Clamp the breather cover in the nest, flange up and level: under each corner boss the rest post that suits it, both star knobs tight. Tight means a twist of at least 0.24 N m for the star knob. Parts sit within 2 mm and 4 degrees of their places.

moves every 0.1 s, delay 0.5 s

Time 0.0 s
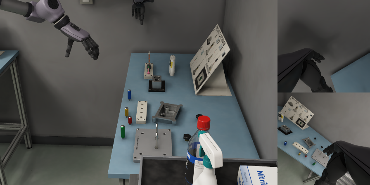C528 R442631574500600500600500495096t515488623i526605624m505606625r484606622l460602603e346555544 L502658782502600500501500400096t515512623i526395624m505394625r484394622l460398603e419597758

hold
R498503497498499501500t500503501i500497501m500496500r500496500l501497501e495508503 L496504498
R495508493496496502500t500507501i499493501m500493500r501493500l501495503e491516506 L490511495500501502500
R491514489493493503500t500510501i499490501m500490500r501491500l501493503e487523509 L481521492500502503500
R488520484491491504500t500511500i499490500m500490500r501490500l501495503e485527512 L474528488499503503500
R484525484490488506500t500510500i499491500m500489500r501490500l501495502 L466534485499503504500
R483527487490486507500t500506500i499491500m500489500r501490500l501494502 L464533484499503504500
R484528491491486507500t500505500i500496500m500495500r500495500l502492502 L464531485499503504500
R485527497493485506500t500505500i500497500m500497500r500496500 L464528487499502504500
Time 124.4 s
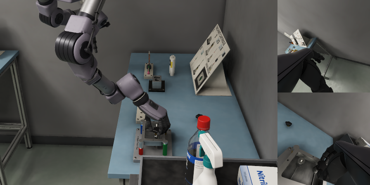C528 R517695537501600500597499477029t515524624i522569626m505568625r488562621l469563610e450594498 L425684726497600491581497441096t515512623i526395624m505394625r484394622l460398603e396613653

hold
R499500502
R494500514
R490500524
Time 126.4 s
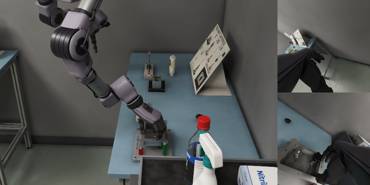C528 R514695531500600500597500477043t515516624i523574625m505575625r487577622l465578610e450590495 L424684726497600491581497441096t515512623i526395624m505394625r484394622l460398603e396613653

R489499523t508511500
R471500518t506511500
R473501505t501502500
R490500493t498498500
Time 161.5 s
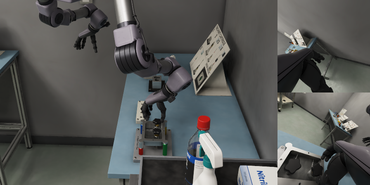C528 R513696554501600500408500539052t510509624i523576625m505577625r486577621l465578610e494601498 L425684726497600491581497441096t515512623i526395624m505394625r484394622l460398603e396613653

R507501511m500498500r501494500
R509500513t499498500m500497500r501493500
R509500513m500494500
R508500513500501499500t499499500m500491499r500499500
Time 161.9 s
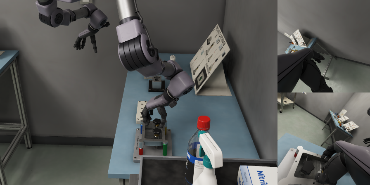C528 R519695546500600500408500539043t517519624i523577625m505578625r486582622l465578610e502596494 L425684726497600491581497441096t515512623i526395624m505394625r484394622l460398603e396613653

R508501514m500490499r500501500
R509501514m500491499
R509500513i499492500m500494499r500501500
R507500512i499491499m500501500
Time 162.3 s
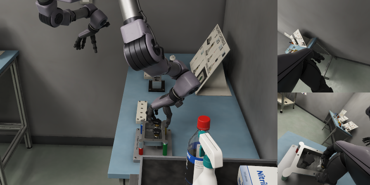C528 R521696550499600500408499539049t516517624i523578626m505584626r487577622l465578610e502598498 L424684726497600491581497441096t515512623i526395624m505394625r484394622l460398603e396613653

R490500509i499490499m500504500
R468500505
R467501497i500500501
R481501488i500503500
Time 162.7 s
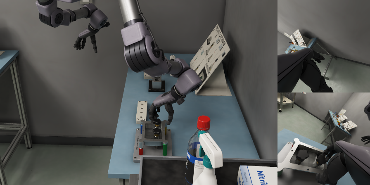C528 R523696556500600500408500539046t515516624i524583626m505573625r487577622l465578610e503602502 L424684726497600491581497441096t515512623i526395624m505394625r484394622l460398603e396613653

R491500482i500503500
R490500480t505506500i500502500
R503500478t507510500
R523501477t505511499
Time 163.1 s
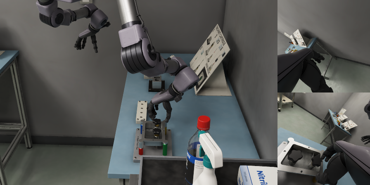C528 R515696558500600500408500539044t515516624i523573625m505577625r487577622l465578610e495603501 L425684726497600491581497441096t515512623i526395624m505394625r484394622l460398603e396613653

R528500487t501503500
R514499502t499499500
R507500511t498497500m500498500
R509500513r501493499
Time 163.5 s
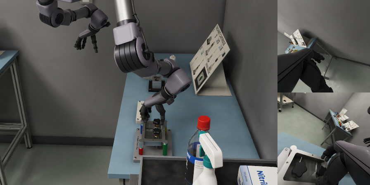C528 R513696549500600500408500539047t515515624i523577625m505577625r487577622l465578610e496598495 L424684726497599491581497441096t515512623i526395624m505394625r484394622l460398603e396613653

R509500514t499499500m500494499
R508500513m500491499r500498500
R508500513m500490499r500501500
R509500513i500495500m500491499
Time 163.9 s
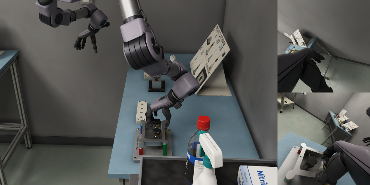C528 R519696547499600500408499539046t516518624i523577625m505581626r486581622l465578610e502597496 L424684726497600491581497441096t515512623i526395624m505394625r484394622l460398603e396613653

R509500513i499492499
R509500512i499490499m500502500r500501500
R506500508i499490499m500504500
Ri499493499
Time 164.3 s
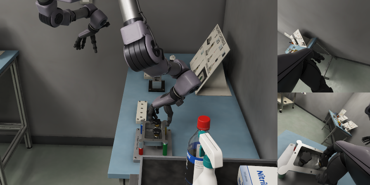C528 R522696553499600500408499539049t515516624i524583626m505578626r487576622l465578610e502600500 L424684726497600491581497441096t515512623i526395624m505394625r484394622l460398603e396613653

Ri500499500
Ri500502500
R499500500i500503501
R484500501i500503501
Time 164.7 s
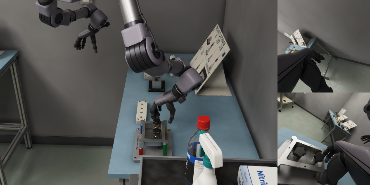C528 R525696558500600500408500539044t515516624i523575625m505575625r487577621l465578610e503603503 L425684726497600491581497441096t515512623i526395624m505394625r484394622l460398603e396613653

R466499502
R467500497
R483500488
R491500482
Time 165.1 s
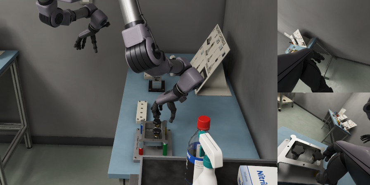C528 R525696558500600500408500539044t515516624i523575625m505577625r486577621l465578610e503603503 L425684726497600491581497441096t515512623i526395624m505394625r484394622l460398603e396613653

R489501479t505505501
R503500478t506509500
R524500477t505510500
R528500487t501503500
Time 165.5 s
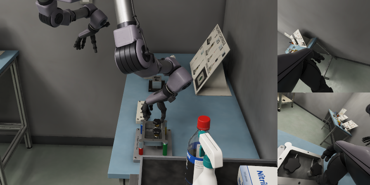C528 R514696555501600500408501539051t510511624i523577626m505577625r486577621l465578610e494602500 L425684727497600491581497441096t515512623i526395624m505394625r484394622l460398603e396613653

R514500502t499499500
R508500511m500498500r501494500
R509500513t499498500m500497500r501493500
R509500513m500494500
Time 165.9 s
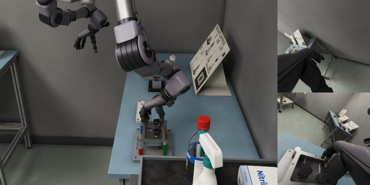C528 R517696547500600500408500539044t516518624i523577626m505577625r486578621l465578610e500596494 L424684726497600491581497441096t515512623i526395624m505394625r484394622l460398603e396613653

R508501513m500490499r500498500
R509501513m500490499r500501500
R510500514i500495500m500491499
R509500512i499492499m500494499
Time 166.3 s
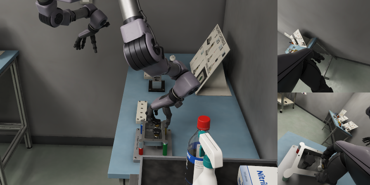C528 R520696549499600500408499539048t515517624i523577626m505584626r486578622l465578610e502598497 L424684726497600491581497441096t515512623i526395624m505394625r484394622l460398603e396613653

R507500512i499489499m500501500r500501500
R489500509i499489499m500504500
R468500505i499492499
R467501497i500501500
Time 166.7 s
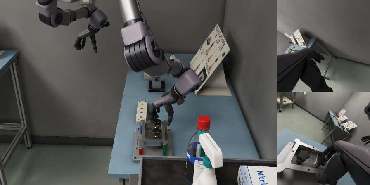C528 R523696554499600500408499539048t515516624i524584626m505574625r487577622l465578610e503601501 L424684726497600491581497441096t515512623i526395624m505394625r484394622l460398603e396613653

R482501488i500504501
R491500482
R490500480t505506500i500502500
R503501478t505509500
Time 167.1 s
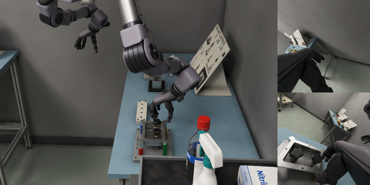C528 R518696558500600500408500539043t515516625i523573625m505576625r487577622l465578610e497603502 L425684726497600491581497441096t515512623i526395624m505394625r484394622l460398603e396613653

R524501477t504510500
R528499487t501503500
R514499503t499499500
R507500511r501493499
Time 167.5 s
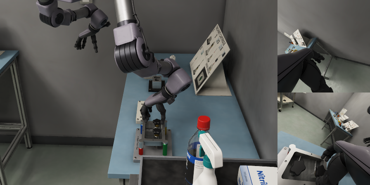C528 R512696552500600500408500539051t513510625i523577626m505577625r486577622l465578610e494600497 L425684726497600490581497441096t515512623i526395624m505394625r484394622l460398603e396613653

R509500513t499498500r501493499
R509500513m500493499r501494499
R508500514m500490499r500498500
R509500514m500489499r500501500
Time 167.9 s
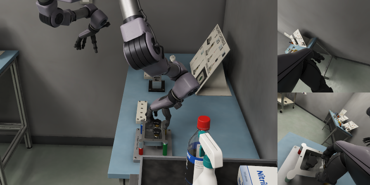C528 R519696546499600500408499539045t516518625i523577625m505580625r486583622l465578610e502596495 L424684726497600491581497441096t515512623i526395624m505394625r484394622l460398603e396613653

R510500513i500495500m500491499
R509500512i499492500
R507500512i499489500m500502500
R490500509i499489500m500504501
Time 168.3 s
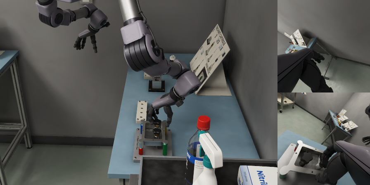C528 R521696552499600500408499539049t515517625i524582625m505579626r487576621l465578610e502599499 L424684726497600491581497441096t515512623i526395624m505394625r484394622l460398603e396613653

R468500505i499492499
R467501497i500500499m500502500
R481501489i500504500
R490500483
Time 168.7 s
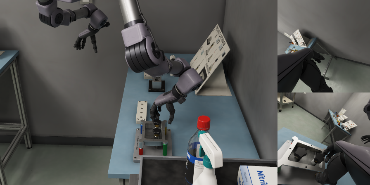C528 R524696557500600500408500539045t515517625i523579626m505573625r487577621l465578610e503602503 L425684726497600491581497441096t515512623i526395624m505394625r484394622l460398603e396613653

R489501479t504506500
R504501477t506509500i500501500
R524500477t504510499
R527499487t501503500
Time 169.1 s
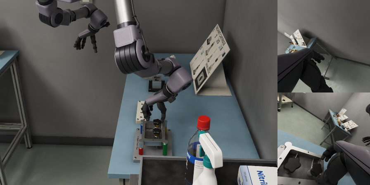C528 R514696556501600500408501539050t511511624i523575625m505577625r487577621l465578610e494602500 L425684726497600491581497441096t515512623i526395624m505394625r484394622l460398603e396613653

R514500502t499499500
R508500511
R509500513m500496500r501493500
R509500513
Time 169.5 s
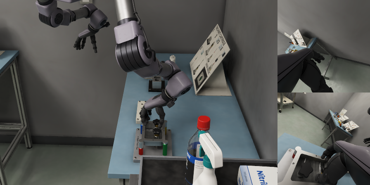C528 R518696546500600500408500539044t516519624i523577625m505578625r486581622l465578610e500597495 L425684726497600491581497441096t515512623i526395624m505394625r484394622l460398603e396613653

R508500513m500490499r500498500
R509501513m500490498r500501500
R510500514i499495500m500491498
R509500512i499491500m500494499
